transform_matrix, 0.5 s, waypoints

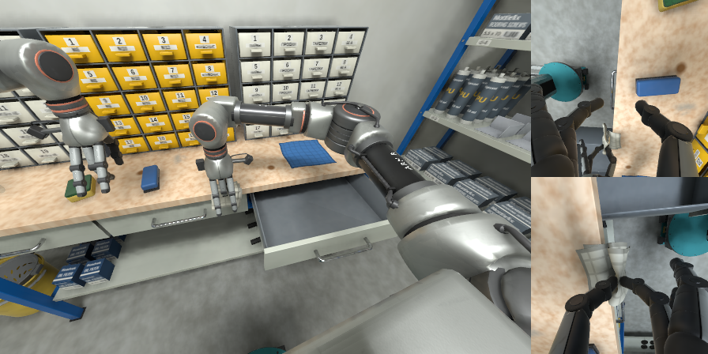R 553 -44 897, 6 -1 -100, -99 11 -6, 0, tips 0 -10 146, 23 78 145, 0 7 146, -23 86 142. L 620 224 1014, 0 0 -100, 99 -11 0, 46, tips 0 33 145, 23 -102 129, 0 -31 147, -23 -103 129. Base. Camera 129 -29 1309, 70 -26 -66, -35 -94 0
right matrix: -0.111 -0.992 0.064 0.553 -0.994 0.111 -0.005 -0.044 -0.002 -0.064 -0.998 0.897; gripper: 0.000; thumb: 0.000 -0.010 0.146; index: 0.023 0.078 0.145; middle: 0.000 0.007 0.146; ring: -0.023 0.086 0.142
left matrix: 0.108 0.994 0.003 0.620 0.994 -0.108 0.003 0.224 0.003 0.003 -1.000 1.014; gripper: 0.046; thumb: 0.000 0.033 0.145; index: 0.023 -0.102 0.129; middle: 0.000 -0.031 0.147; ring: -0.023 -0.103 0.129
base: 0.000 0.000 0.000

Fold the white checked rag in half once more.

right matrix: -0.111 -0.989 0.099 0.552 -0.994 0.111 -0.009 -0.043 -0.002 -0.100 -0.995 0.888; thumb: 0.000 0.003 0.140; middle: 0.000 -0.008 0.139; ring: -0.023 0.089 0.140
left index: 0.023 -0.103 0.129; middle: 0.000 -0.031 0.146; ring: -0.023 -0.102 0.129
